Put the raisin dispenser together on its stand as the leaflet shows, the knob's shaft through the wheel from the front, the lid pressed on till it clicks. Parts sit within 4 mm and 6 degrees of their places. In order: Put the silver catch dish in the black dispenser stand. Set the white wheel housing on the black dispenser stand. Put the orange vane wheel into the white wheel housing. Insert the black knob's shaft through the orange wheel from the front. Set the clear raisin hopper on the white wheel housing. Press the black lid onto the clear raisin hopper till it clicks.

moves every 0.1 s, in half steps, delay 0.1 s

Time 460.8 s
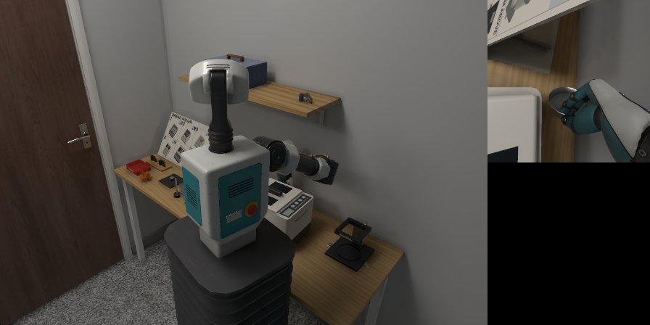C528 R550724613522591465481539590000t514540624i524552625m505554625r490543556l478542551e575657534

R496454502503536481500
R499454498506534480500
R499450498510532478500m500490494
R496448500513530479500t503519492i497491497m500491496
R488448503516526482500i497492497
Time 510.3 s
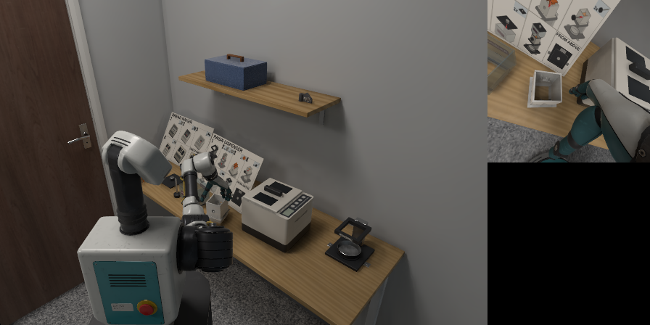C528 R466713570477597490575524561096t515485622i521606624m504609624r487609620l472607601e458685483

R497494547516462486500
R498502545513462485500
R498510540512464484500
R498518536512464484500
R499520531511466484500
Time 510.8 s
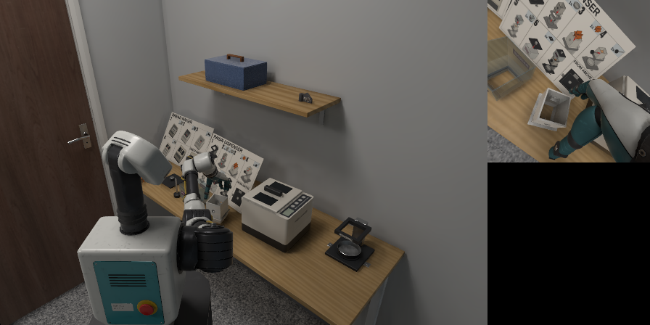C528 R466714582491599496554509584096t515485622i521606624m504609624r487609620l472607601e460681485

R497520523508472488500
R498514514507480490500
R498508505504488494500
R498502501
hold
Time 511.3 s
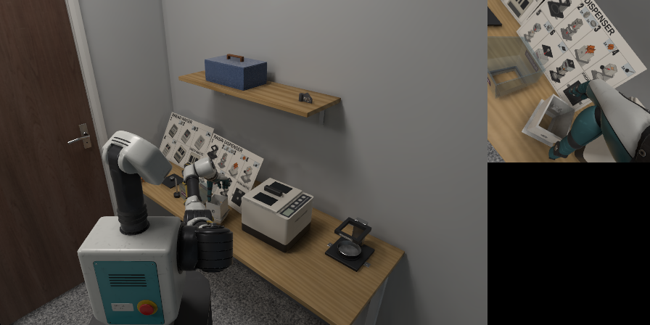C528 R466718587500600500538500593096t515485622i521606624m504609624r487609620l472607601e460682485

hold
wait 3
R498494495
hold
hold
hold
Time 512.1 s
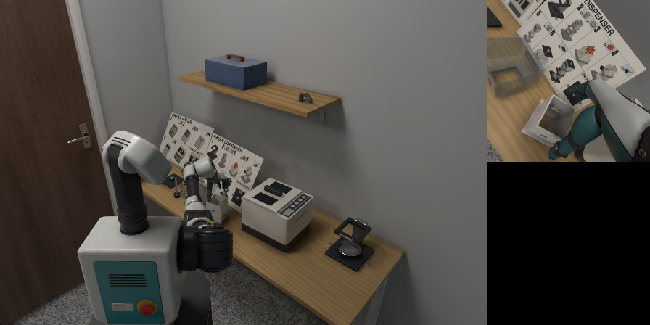C528 R466718587500600500538500592096t515485622i521606624m504609624r487609620l472607601e460682485

R503520497
R505540498
R507556497500502500500
R504550498
R501548497
R499540498502500499500
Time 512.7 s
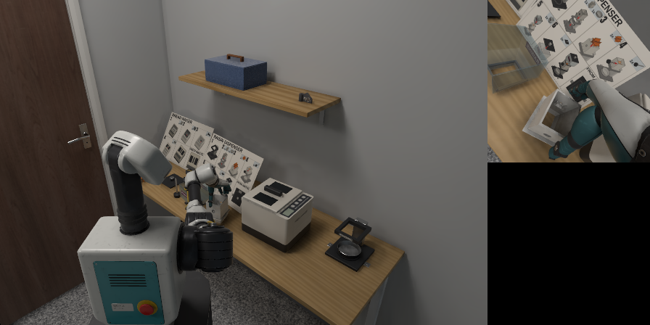C528 R467728587500600500539501592096t515485622i521606624m504609624r487609620l472607601e462685484

R498524496
Ri500505498
hold
Rt500507502i500494501m500494501r500496502l500494504
R499496498t500513503i500486502m500488501r500490502l500489506
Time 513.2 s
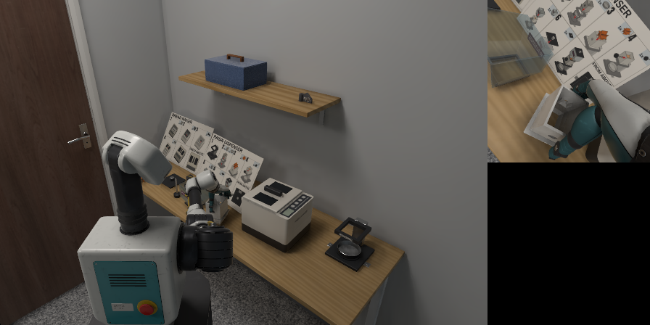C528 R467733587500600500539500592096t515485622i521608623m504609624r487609620l472607601e462686484

Rm500489501r500490501
Rt500506501i500505498m500488500r500488500
Rt500496499i500503500m500500501r500495500
Rt500507501i500495502m500499500
Rt501527503i500476501m500489500r500497500l500499501
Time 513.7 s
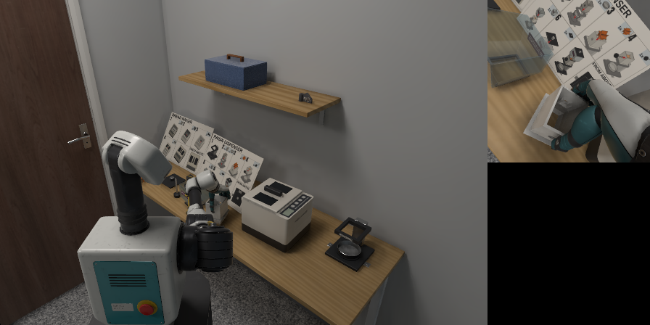C528 R468733587500600500539500592089t515494624i521600625m504596626r487595622l472594607e462686484

Rt501531502i500478500m500487499r500492500l500496501
Rl500495502
Ri500484500r500495500
hold
hold
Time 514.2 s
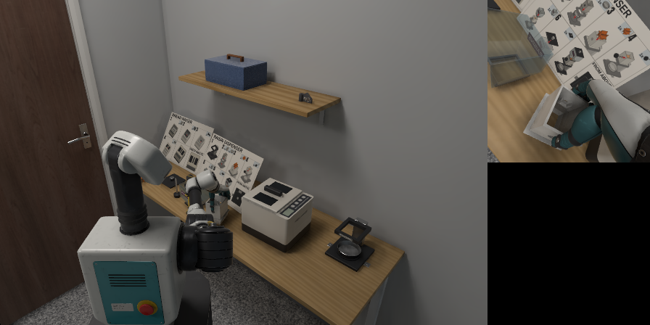C528 R468733587500600500539500592079t516499625i521593626m504593625r487594621l472590609e462685484

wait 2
R498476496
R498456496
R497442499
R497446497t499526501
R497464497
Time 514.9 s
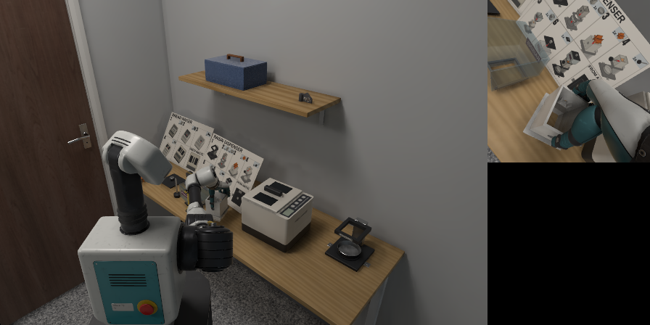C528 R468727587500600500539500592079t516500625i521593626m504593625r487594621l472589609e462685484

hold
hold
R497494499
hold
R507480501503502501500
R520458506506504504500
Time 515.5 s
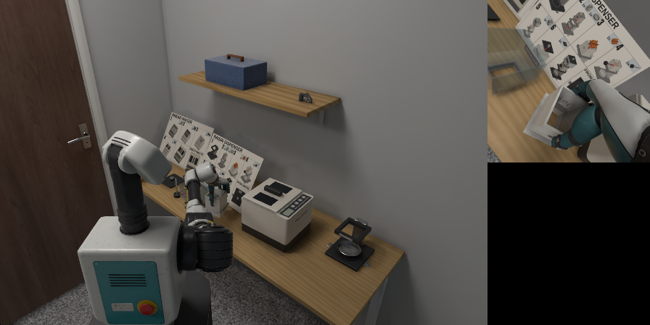C528 R467723587500600500539500592079t516499625i521593626m504594625r487594621l472589609e461684484

R538430511510508507500
R551408512510510509500
R562396512513512510500
R566390510516510511500t498526501i500483500r501495501
R569392507516510511500
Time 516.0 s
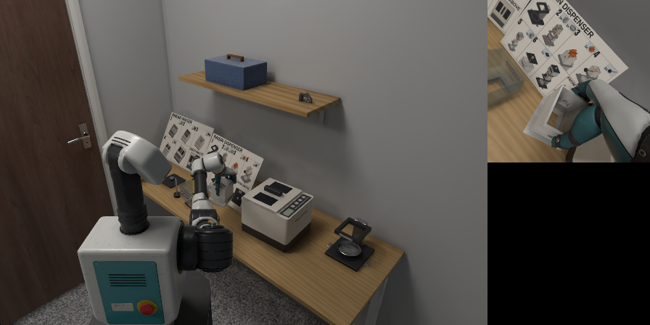C528 R477707590495600507545496589079t516499625i521593626m504594625r487594621l472589609e466682487

R571392503515510509500
R574396500516508506500
R579402495516508506500r500496500
R584412491515508504500
R588420487512508503500
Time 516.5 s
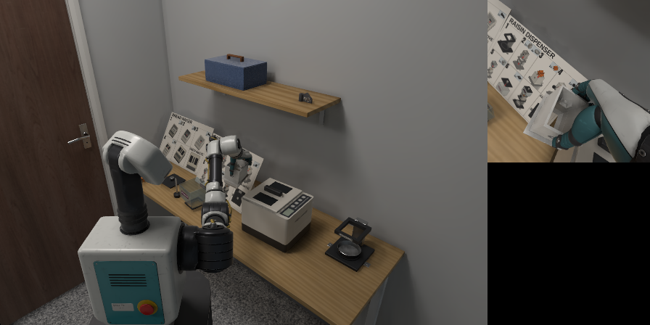C528 R494684591489597521551488585079t514499625i521593626m504594625r488594622l472589609e476677491

R584434482510508502500
R575446482507506501500
R572460479505506498500
R583464474503506497500t501525501
R599470467503508497500
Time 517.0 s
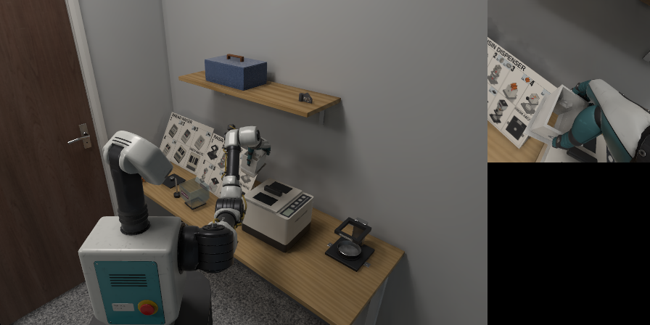C528 R514670589489595529557482581079t514499625i521593626m504594625r488594622l472589609e489674492

R611478459500508496500
R615490453498508495500
R613496449496508495500
R610502447496506495500
R607506446493506494500
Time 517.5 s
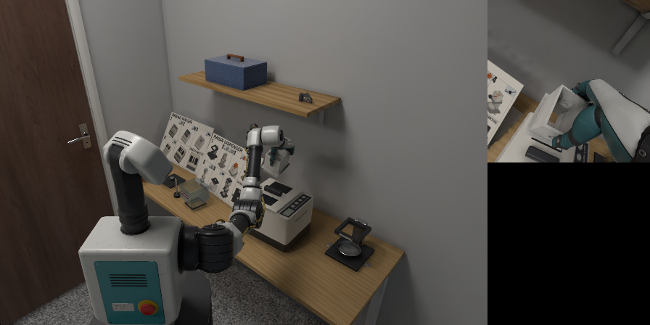C528 R543666578494596528561481577079t515499625i521593626m504594625r488594622l472589609e509675487

R604512445491506495500
R605516440489506496500
R603518436489504496500
R600522435489504496500
R598522434489504496500
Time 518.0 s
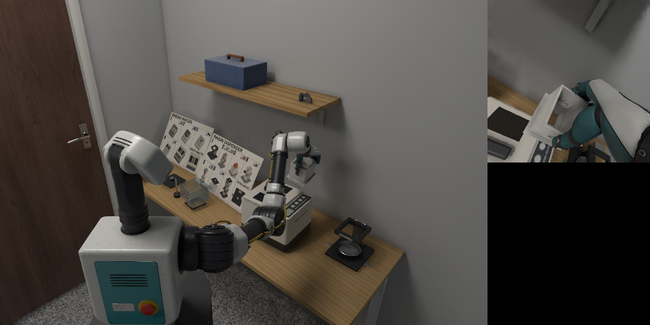C528 R566670566498598522564484576079t515499625i521593626m504593625r488594622l472589609e523675480

R593526430488504497500
R586526429488504497500
R579528432488504499500
R572524440491502500500
R563520445491502500500
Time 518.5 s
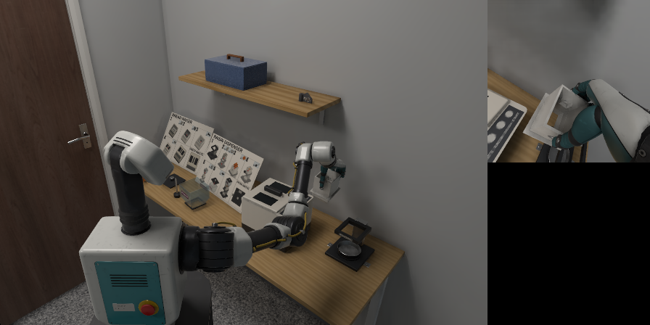C528 R590678549501599512566491575079t515499625i521593626m504593625r488594622l472589609e540675465

R563520441491502500500
R569522430489504500500
R572524422487504501500
R568528421487504501500
R548532441492504501500
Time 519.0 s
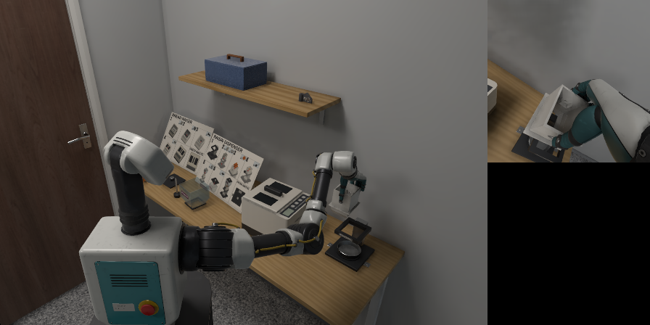C528 R607685533500600503567498574079t515499625i521593626m504593625r488594622l472589609e550673453

R526538464
R505532487
R497516497
Rt501524501i499483500
hold
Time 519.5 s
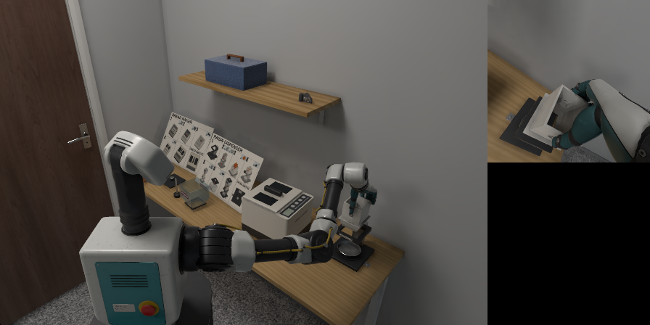C528 R612693527500600500568500573079t515499625i521593626m504593625r488594622l472589609e552674448

hold
hold
hold
R498514495
R499532492499500498500
R499546492
